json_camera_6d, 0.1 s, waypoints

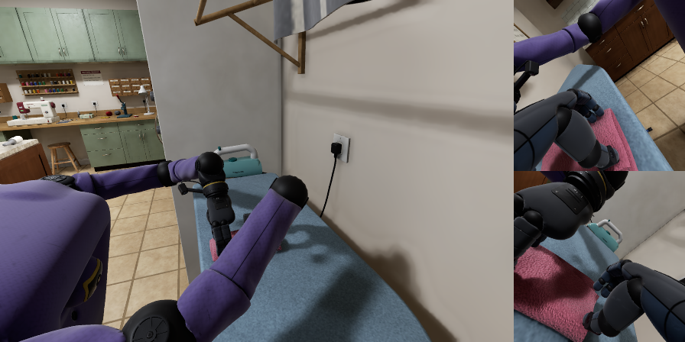R 39 145 628, 7 85 52, -15 -51 85, 37, tips 17 14 105, 26 66 106, 7 66 106. L -94 180 615, 4 95 32, -41 -27 87, 53, tips 17 -6 106, 26 -74 107, 7 -74 107. Camera 1295, -4 -93 -36
{"right": {"position": [0.039, 0.145, 0.628], "rotation": [-0.987, 0.134, -0.094, -0.150, -0.511, 0.846], "gripper": 0.037, "thumb": [0.017, 0.014, 0.105], "index": [0.026, 0.066, 0.106], "middle": [0.007, 0.066, 0.106]}, "left": {"position": [-0.094, 0.180, 0.615], "rotation": [-0.912, 0.166, -0.375, -0.408, -0.273, 0.871], "gripper": 0.053, "thumb": [0.017, -0.006, 0.106], "index": [0.026, -0.074, 0.107], "middle": [0.007, -0.074, 0.107]}}

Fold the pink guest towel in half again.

{"right": {"position": [0.041, 0.149, 0.625], "rotation": [-0.987, 0.132, -0.095, -0.150, -0.511, 0.847], "gripper": 0.035, "thumb": [0.016, 0.014, 0.106], "index": [0.026, 0.066, 0.107], "middle": [0.007, 0.066, 0.107]}, "left": {"position": [-0.094, 0.180, 0.616], "rotation": [-0.912, 0.167, -0.375, -0.407, -0.247, 0.879], "gripper": 0.053, "thumb": [0.017, -0.006, 0.106], "index": [0.026, -0.075, 0.107], "middle": [0.007, -0.075, 0.107]}}
